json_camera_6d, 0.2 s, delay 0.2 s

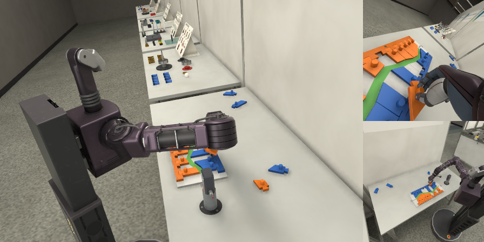R 127 106 1240, 12 87 47, -10 -46 88, 9, tips 13 29 104, 20 50 105, 6 49 105, -9 35 47, -17 32 45. Base. Camera 773, -13 -87 -47
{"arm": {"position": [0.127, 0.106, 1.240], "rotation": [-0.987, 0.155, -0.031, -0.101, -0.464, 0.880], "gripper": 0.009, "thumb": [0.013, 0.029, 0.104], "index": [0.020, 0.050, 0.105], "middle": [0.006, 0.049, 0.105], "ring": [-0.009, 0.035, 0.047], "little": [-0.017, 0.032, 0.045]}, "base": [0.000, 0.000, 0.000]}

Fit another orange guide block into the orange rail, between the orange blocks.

{"arm": {"position": [0.084, 0.119, 1.229], "rotation": [-0.906, 0.291, -0.308, -0.406, -0.384, 0.830], "gripper": 0.000, "thumb": [0.014, 0.042, 0.100], "index": [0.019, 0.043, 0.103], "middle": [0.005, 0.044, 0.103], "ring": [-0.009, 0.035, 0.047], "little": [-0.017, 0.032, 0.045]}, "base": [0.000, 0.000, 0.000]}
